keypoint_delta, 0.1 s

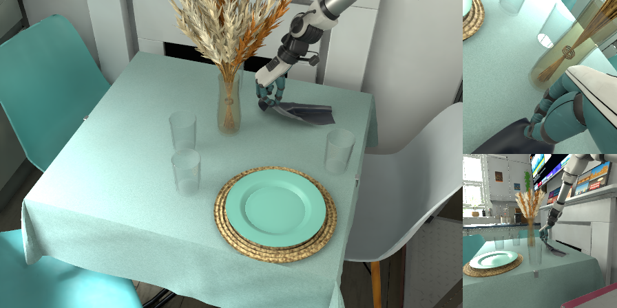R 120 978 1210, 9 100 3, -95 10 -29, 0, tips 20 34 126, 20 47 120, 6 44 74, -10 40 66. Camera 1046, 0 70 71, 100 0 0

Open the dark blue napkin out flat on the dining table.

R509480524503499495502499498t500505499i500495498m500500501r500500500
